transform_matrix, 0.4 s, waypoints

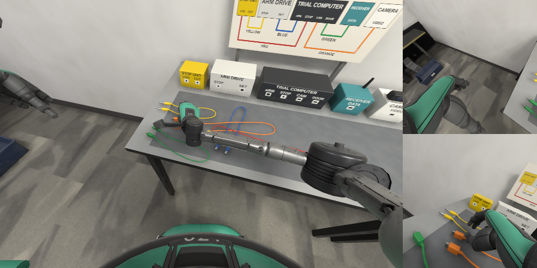R 554 86 42, 39 29 -87, 92 -6 39, 20, tips 17 49 120, 21 83 125, 4 83 126, -10 40 67, -21 39 61. L 416 403 240, 3 -32 -95, -69 -70 21, 96, tips 15 12 123, 21 -106 124, 4 -106 125, -13 -107 122, -28 -104 102. Base. Head 0 49. Camera 115 0 525, 59 0 -81, 0 -100 0
right matrix: -0.062 0.918 0.391 0.554 0.954 -0.060 0.293 0.086 0.293 0.391 -0.872 0.042; gripper: 0.020; thumb: 0.017 0.049 0.120; index: 0.021 0.083 0.125; middle: 0.004 0.083 0.126; ring: -0.010 0.040 0.067; little: -0.021 0.039 0.061
left matrix: 0.727 -0.685 0.035 0.416 -0.640 -0.696 -0.325 0.403 0.247 0.214 -0.945 0.240; gripper: 0.096; thumb: 0.015 0.012 0.123; index: 0.021 -0.106 0.124; middle: 0.004 -0.106 0.125; ring: -0.013 -0.107 0.122; little: -0.028 -0.104 0.102
base: 0.000 0.000 0.000
head: -0.001 0.848

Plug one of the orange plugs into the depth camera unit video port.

right matrix: -0.023 0.915 0.403 0.523 0.956 -0.098 0.276 0.099 0.292 0.391 -0.873 0.031; gripper: 0.019; thumb: 0.017 0.048 0.120; little: -0.021 0.038 0.061
left matrix: 0.727 -0.685 0.035 0.416 -0.640 -0.696 -0.325 0.403 0.247 0.214 -0.945 0.239
head: -0.002 0.847
